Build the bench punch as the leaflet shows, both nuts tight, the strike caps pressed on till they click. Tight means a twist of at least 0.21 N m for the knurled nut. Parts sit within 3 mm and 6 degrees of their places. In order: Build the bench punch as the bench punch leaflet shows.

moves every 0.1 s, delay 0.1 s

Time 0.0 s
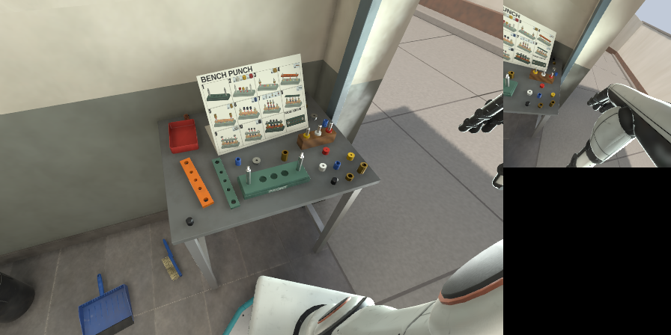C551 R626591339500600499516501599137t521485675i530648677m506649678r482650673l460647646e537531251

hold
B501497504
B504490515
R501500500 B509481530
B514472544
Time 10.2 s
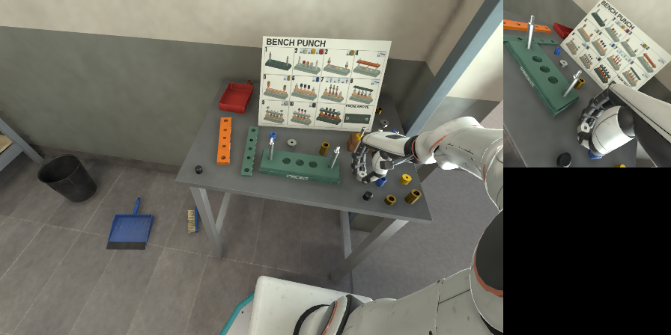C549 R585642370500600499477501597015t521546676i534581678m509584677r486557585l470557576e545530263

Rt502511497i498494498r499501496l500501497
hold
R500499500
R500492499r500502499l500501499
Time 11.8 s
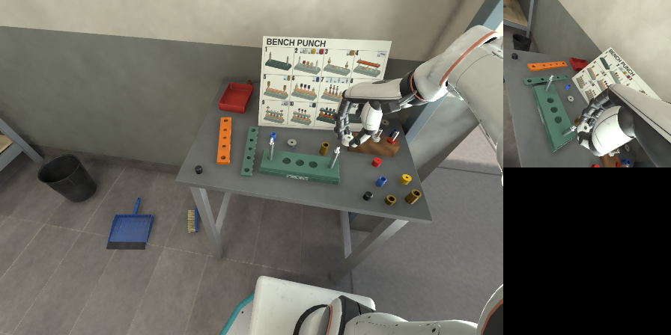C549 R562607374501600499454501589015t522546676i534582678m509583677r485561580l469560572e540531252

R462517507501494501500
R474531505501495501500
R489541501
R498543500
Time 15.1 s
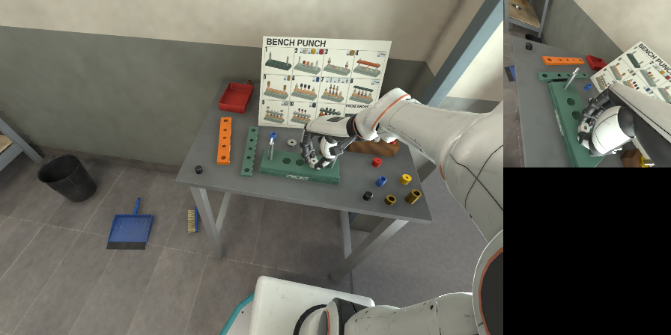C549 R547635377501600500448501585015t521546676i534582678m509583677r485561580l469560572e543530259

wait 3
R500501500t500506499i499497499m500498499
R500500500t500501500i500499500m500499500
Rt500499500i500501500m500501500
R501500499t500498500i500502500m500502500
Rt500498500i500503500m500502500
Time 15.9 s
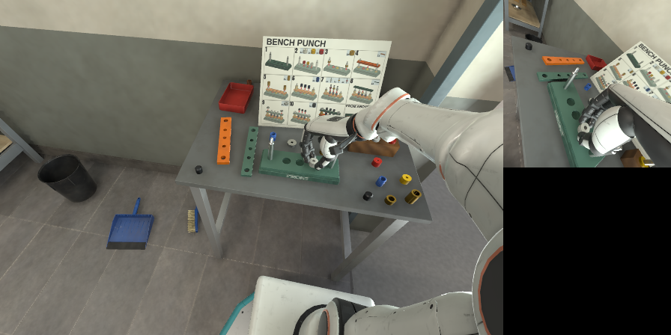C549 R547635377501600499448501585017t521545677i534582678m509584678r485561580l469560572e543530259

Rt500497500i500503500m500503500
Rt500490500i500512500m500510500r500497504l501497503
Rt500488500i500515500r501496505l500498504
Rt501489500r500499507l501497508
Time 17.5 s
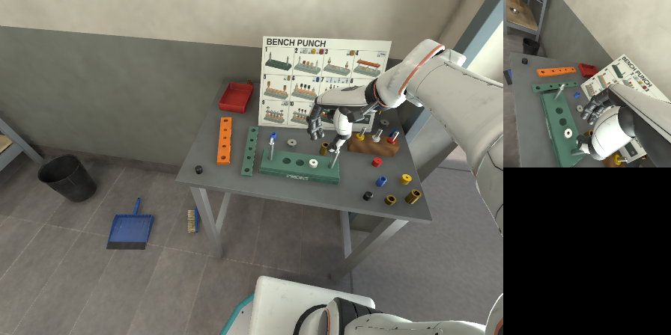C549 R551611377501600500449501586037t521537677i534596678m509595678r486558593l469556584e541531252

R551503493499504500500r500500501
R551504493499504500500
R550504493499504500500
R549505493499504499500
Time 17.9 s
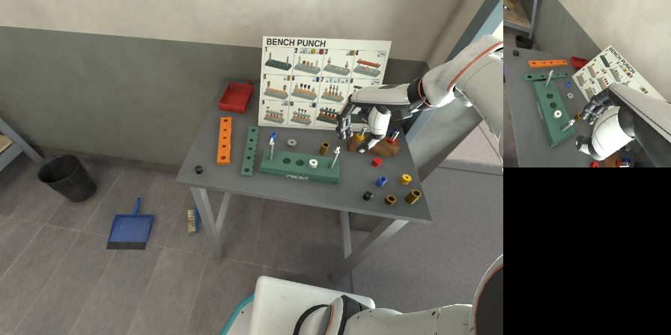C549 R574610374499600500454500589038t521537677i534596678m509596678r486557593l469555584e542531258

R550504492500505499500
R550504491500505499500
R551505491499504499500
R548510491499504499500
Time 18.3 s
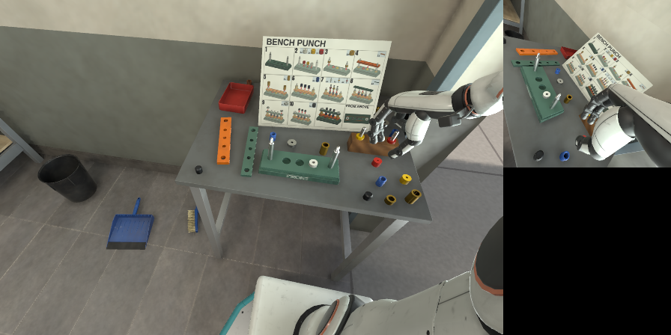C549 R595612371499600500461500592038t521536677i534596678m509596678r486557594l469555584e547531265

R543520492
R537531493
R529541495
R522544496
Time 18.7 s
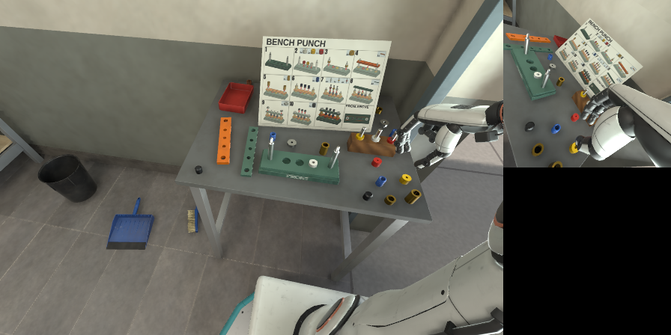C549 R611620368499600499463500593038t521536677i534596678m509596678r486557594l469555584e554532271

R512541497
R504534498
R499524499
R499515499
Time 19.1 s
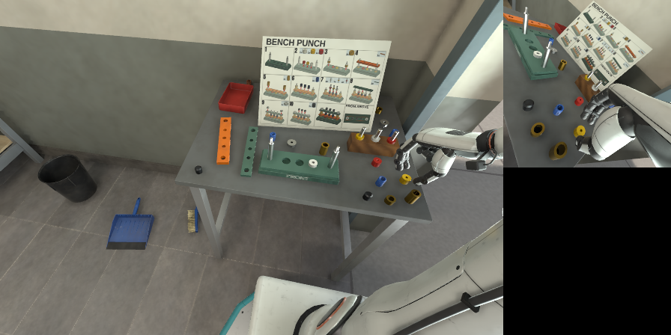C549 R618638367499600499463501593038t521536677i534596678m509596678r486557594l469555584e562534277

R499506500500501499500
hold
hold
R499500499
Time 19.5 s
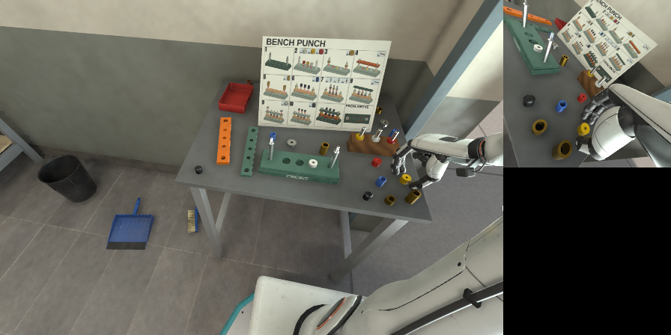C549 R618642367500600499464501593038t521536677i534596678m509596678r486557594l469555584e563534277

hold
hold
hold
R501499500t500506500i500496500m500495500
R502499500
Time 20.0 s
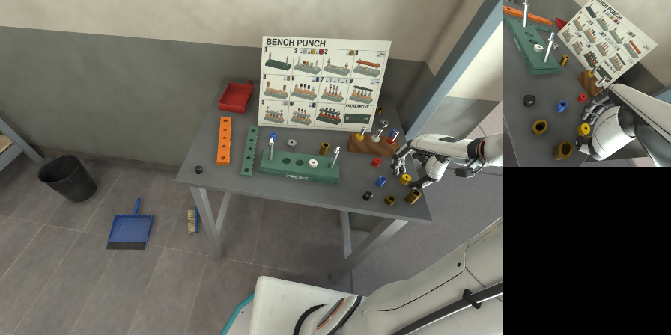C549 R618642367500600499464501593038t521537677i534596678m509596678r486557594l469555584e562534277

Ri500496500m500495500
Rt500505500i500496500m500495500
Rt500504500i500496500m500495500
Rt500504500i500496500m500495500
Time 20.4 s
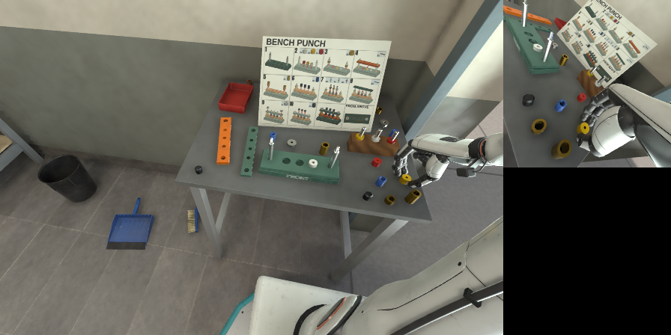C549 R618642367500600499464501593025t521544677i534590678m509589678r486557594l469555584e563534278

Rt500505500i500496500m500495500
Rt500500499i500496500m500498500
R500500500i500495500m500500499
Rt500500499i500495500
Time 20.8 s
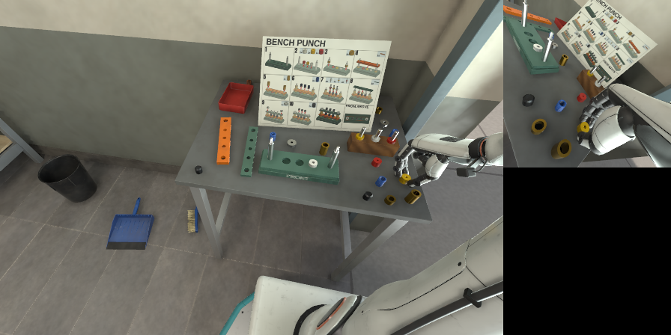C549 R618642367500600499464501593019t521545677i534585678m509585679r486557594l469555584e563534278

Rt500503500i499500500m500498500
Rt501509499i499499499m500496499r500500498l501501498
Rt501509498m500495499r500500496l501501496
Rt501507498m500497499r500500496
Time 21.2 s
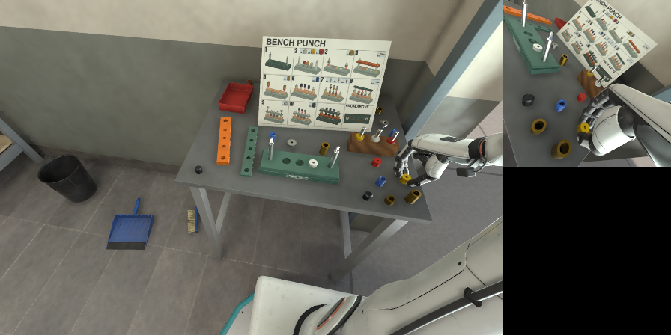C549 R618642367500600499464501593017t521546677i533585678m509585678r486557592l470556583e563534278

R500497499t501508498i499496499m500496498r500500496l501501496
R499488499m500495498r500500496l501501497
R498476499r500501496l501501497
R492464501t501509498r500501496l500501497
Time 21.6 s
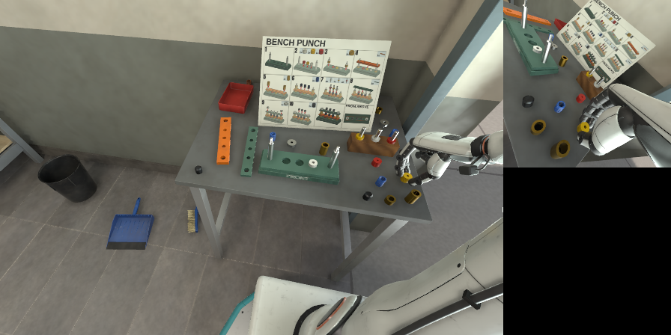C549 R618639367500600499464501593017t522547676i533585678m509584678r486557587l470557579e562534277

R484458503500501500500t501510497m500494498r500501496l500500497
R473460505500502500500t501511497i499495498r500501496l500501497
R466464507500503500500r500501496l500501497
R462467507500503500500m499493497
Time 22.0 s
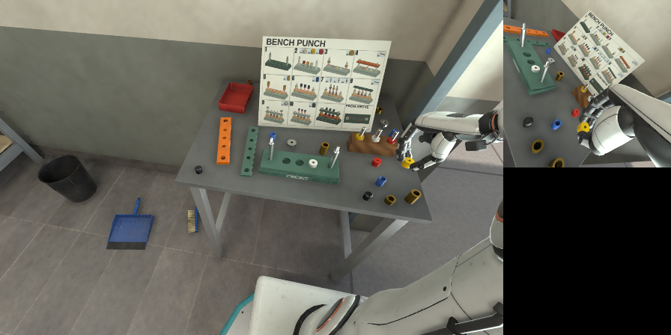C549 R610622369500600499466501594016t522547676i533585678m509584678r486558582l470558575e554532271

R462468507500503501500r499502498l500501498
R460471507500503501500
R458477507500504501500
R455486506500504501500
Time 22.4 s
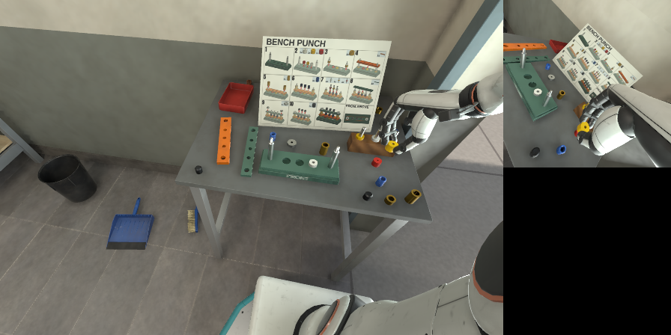C549 R593609372500600499471501596016t522547676i533585678m508584678r486560580l469559572e544530262

R453494506500504500500
R451498507501504500500
R450499507501504501500
R451499506501504501500
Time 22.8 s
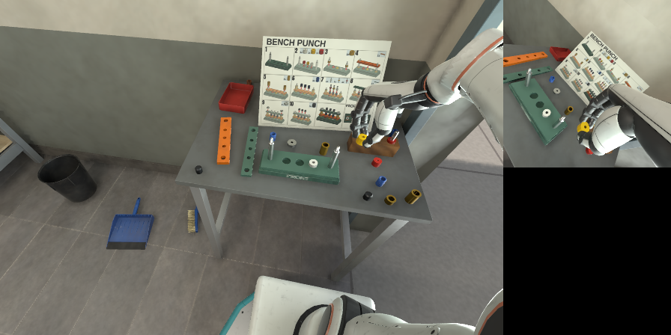C549 R572607375501600499478501597016t522547676i533585678m508583678r486560580l469559572e539531251

R451499506501504501500
R450499507501505501500
R451501507500505501500
R456510506501504501500
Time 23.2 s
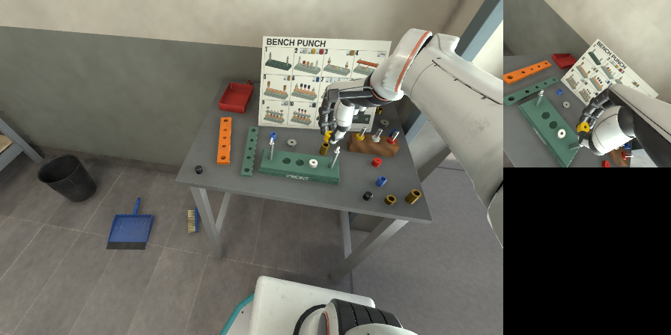C549 R548607378501600498486502599016t522547676i533585678m508583678r486560580l469559572e541532244

R463522504501503501500
R479536502t500511497r500501499
R494543500
R501542499
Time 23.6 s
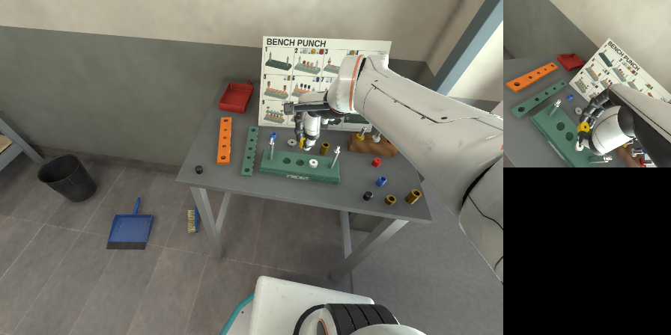C549 R537619379501600499488501599016t521547676i533584678m508584678r486561580l469559572e544532245

R502534499
R502524499
R502515499
R501506499
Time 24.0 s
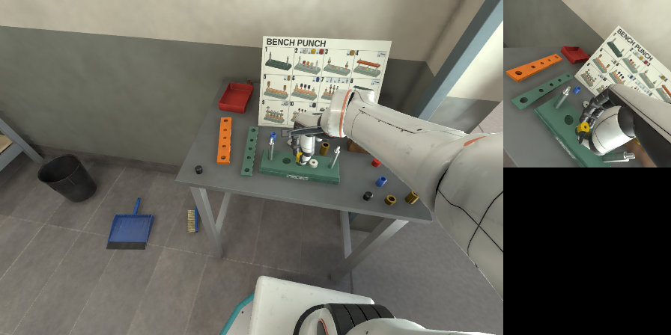C549 R537632379500600499488501599016t521547676i533584678m508584678r486561579l469559572e544531250

R501502499
hold
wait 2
R501500499
R501501498
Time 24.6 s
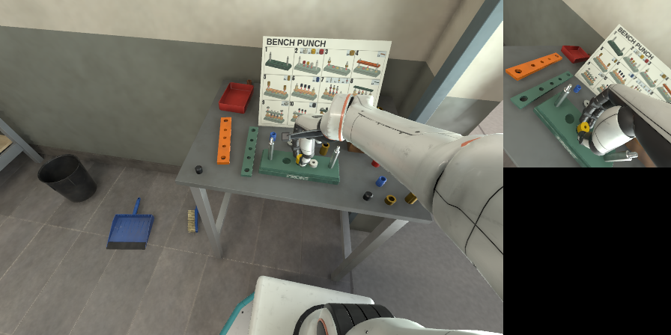C549 R537633379500600499488501599016t521547676i533584678m508584678r486561579l469559572e544531250

R501502498
hold
R500501500
R500502500
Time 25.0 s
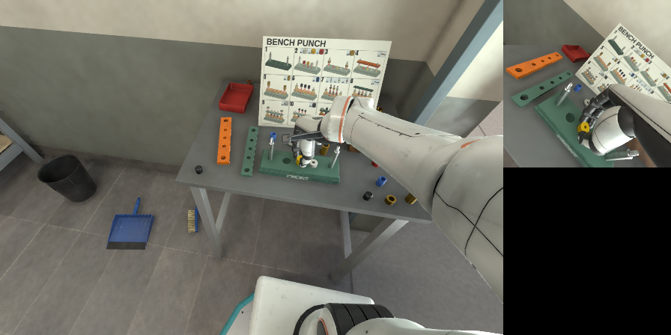C549 R538634378500600499488501599016t521547676i533584678m508584678r486561579l469559572e544531250

R501502500
R501502500
hold
hold
hold
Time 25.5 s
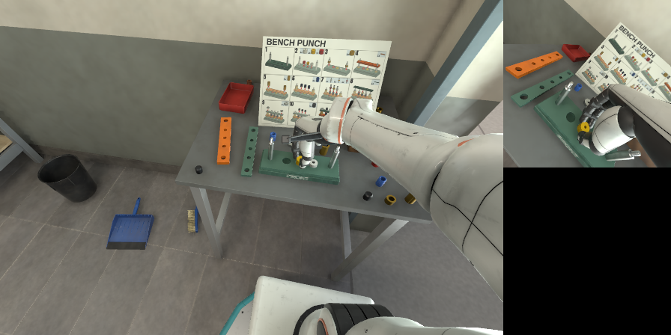C549 R538635379500600499488501599016t521547676i533584678m508584678r486561579l469559572e544531251

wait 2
Rt500505499i500498500m500497499
Rt501500500i500499500m500499500
R500500499t500499500i500501500m500501500
Rt500498500i500502500m500502500
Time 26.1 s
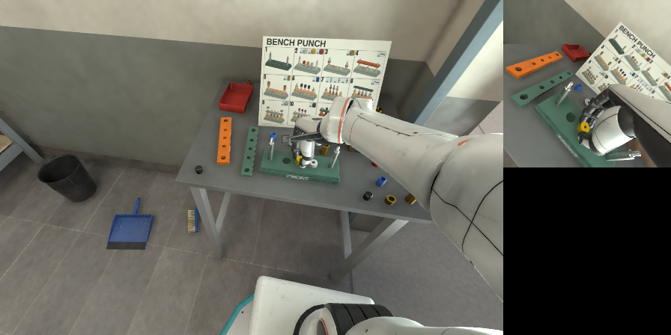C549 R538635379500600499488501599017t521547676i534585678m508584678r486561579l469559572e544531251

Rt500498500i500503500
Rt500497500i500503500m500503500
Rt500490500i500509499m500511499r500500504l500498504
Rt500488501i500511500m500510500r500498505
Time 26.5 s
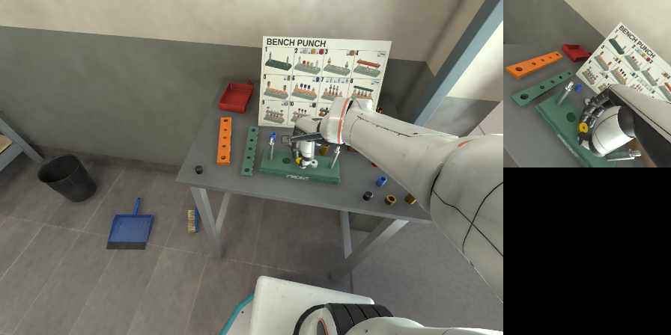C549 R537635378500600499488501599025t521543676i534590678m508589678r486561580l469559573e544531251

Rt501488500i500507500r500497510l501497508
Rt501492500l500499505
Ri500499500r500500505l500500505
Rt500501500r500499505l501499505
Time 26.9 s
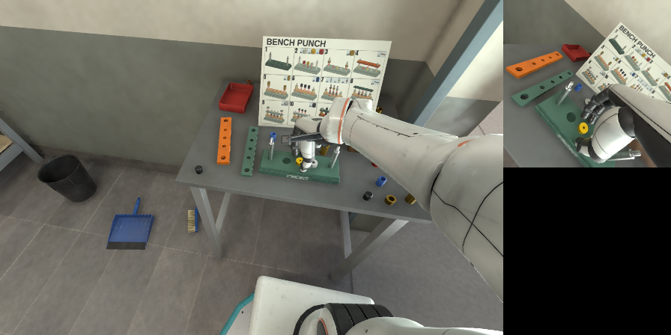C549 R537635378500600499488501599043t522532676i534597678m508596678r486558589l469556580e544531251

Rt500506500m500498499r500499503l501499504
Rt500511499i500497500m500496499r500500499l501500499
Rt501515498i499496499m500494498r500500496l501501496
Ri499495499r500500496
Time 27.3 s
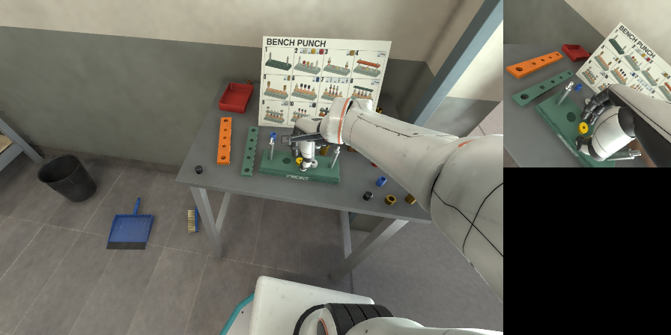C549 R537635378500600499488501599034t522539676i534595678m508593677r486557591l470556583e544531251

Rt499495501i500502500m501504501r500500503l500500502
Rt499491502r500500503l500499504
Ri501504501r500500503l500500503
R501494499500501500500t500496501r500500502l500499502
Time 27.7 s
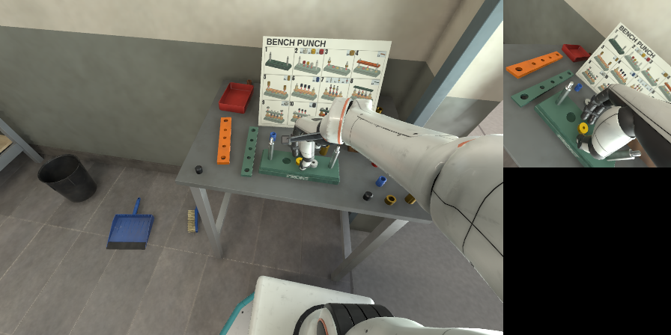C549 R537635378500600499488501599035t521539676i533595677m509596678r486557592l470556584e544531251

R501484499500502500500t500497500
R501471500500504500500t500499500
R501461500500505500500
R503456499500506500500
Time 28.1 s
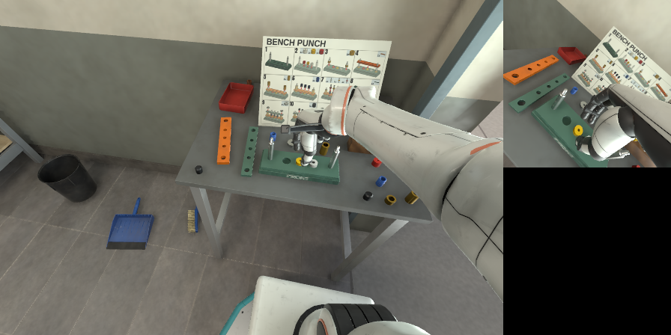C549 R538626378500600499493501600039t521536677i534596678m509596678r486557594l470555585e544532248

R507457499500508500500
R511466500499511500500
R516481501499514500500
R520494501499516500500
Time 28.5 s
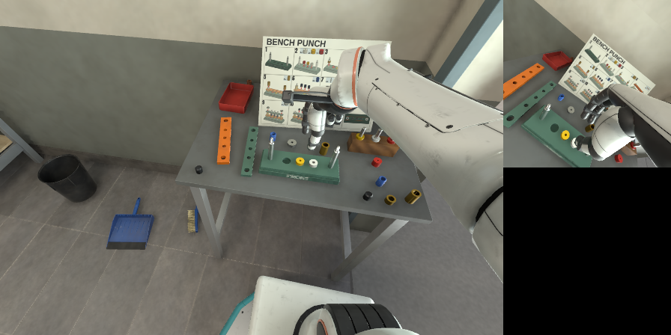C549 R541610378499600500507500600039t521536677i534596678m509596678r486557594l470555585e544533242

R524498500500517499500
R526500500500517499500
R527501500499517499500
R527502500499518499500
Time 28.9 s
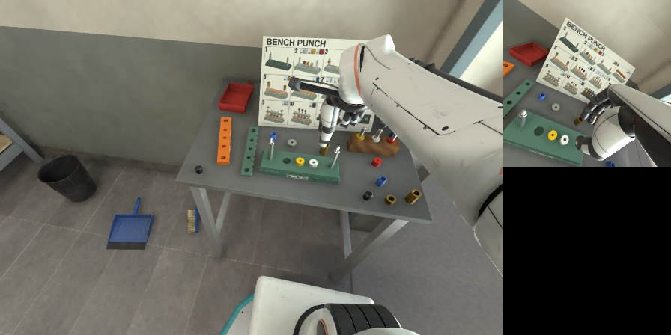C549 R552609378499600500532500595039t521536677i534596678m509596678r486557594l470555585e544533242

R527501500500518499500
R527501501500518499500
R527501501499517499500
R527502501499517499500
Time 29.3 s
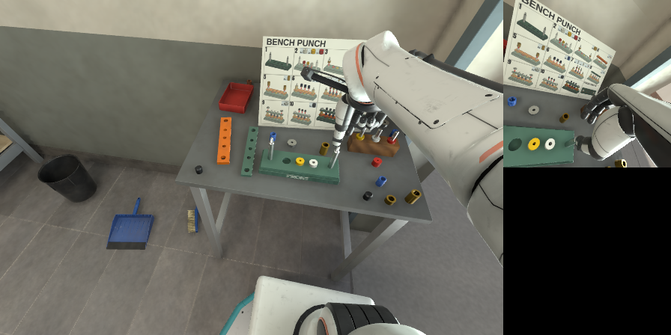C549 R563610379498600500556501583039t521536677i534596678m509596678r486557594l470555585e543532246

R527501500500518499500
R526501500500517499500
R527501500499517499500
R527501500499518499500
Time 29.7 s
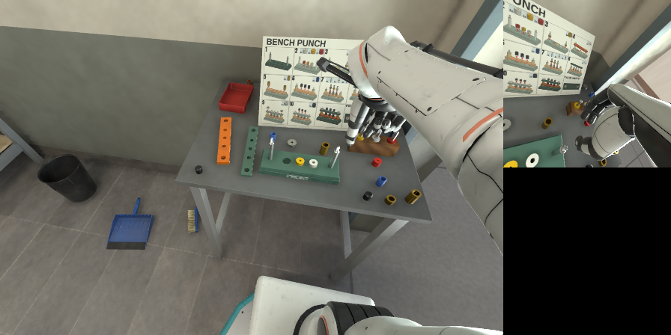C549 R575610379498600500576501565039t521536677i534596678m509596678r486557594l470555585e543531251

R526501501499518499500
R526502501499518499500
R525504501499517499500
R525507501500517499500
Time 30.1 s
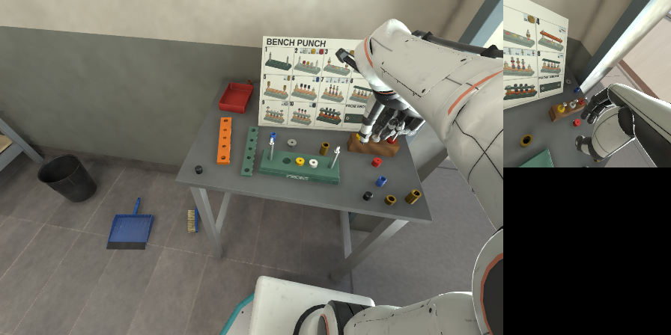C549 R586611379498600500590502543039t521536677i534596678m509596678r486557594l470555585e544530259

R525512503500517499500
R525521506499517499500
R524530508499518499500
R521537508500516499500
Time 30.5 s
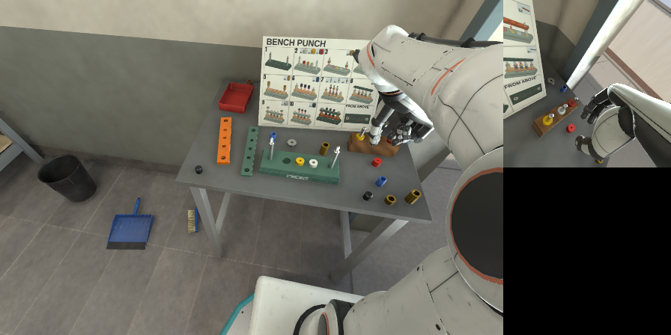C549 R596618381498600500598502518039t521536677i534596678m509596678r486557594l470555585e546531271

R515541507500511499500
R509540504500506499500
R503534501
R500526498
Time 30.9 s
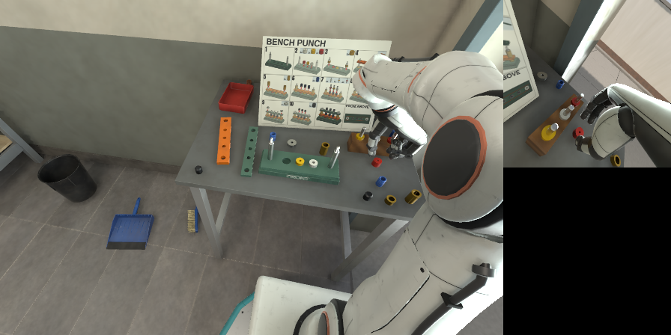C550 R602635384499600500600501503039t521536677i534596678m509596678r486557594l470555585e549534285

R499518498501500500500
R500509499
R500503499
hold
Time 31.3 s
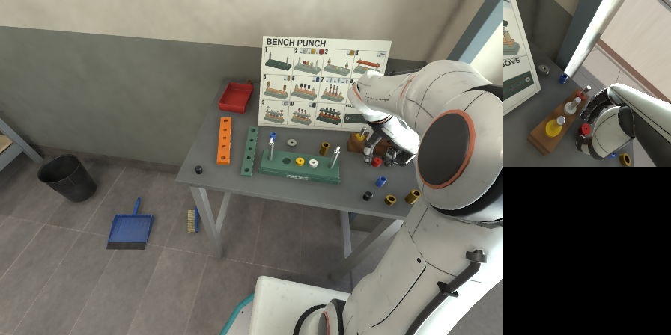C550 R602642384499600501600501503039t521536677i534596678m509596678r486557594l470555585e549535288

hold
hold
R500499499
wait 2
R500498497t500505500i500495500m500495500
R500497495
Rt500505500i500495500m500495500
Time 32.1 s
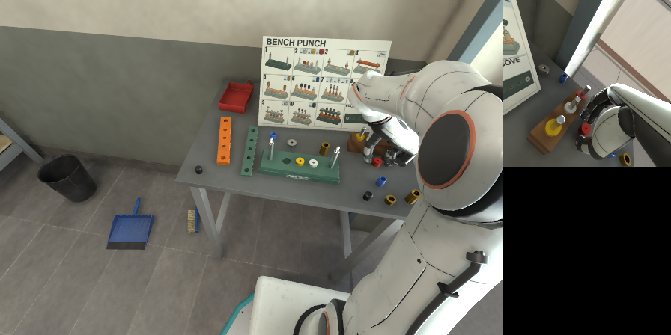C550 R602642383499600500600501503037t521537677i534595678m509595678r486557594l470555585e549534287

Rt500505500i500495500m500495500
Ri500495500m500495500
Rt500504500i500495500m500495500
Rt500505500i500495500m500495500
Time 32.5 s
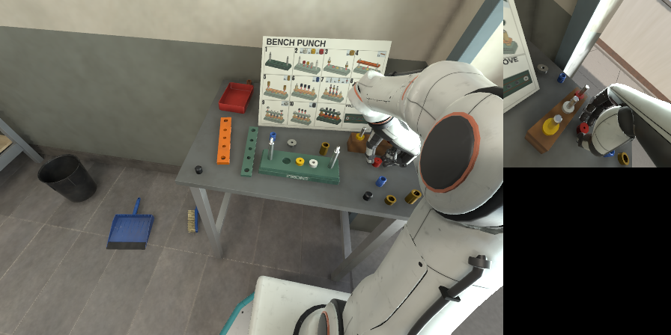C550 R602641382499600501600501503022t522544677i534587678m509587678r486557594l470555585e549534287

Rt500505500i500495500m500495500
Rt500499500i500499500m500495500
Rt500504499i499498499m499499499
Rt501509497i499496498m499497498r500500497l500501497
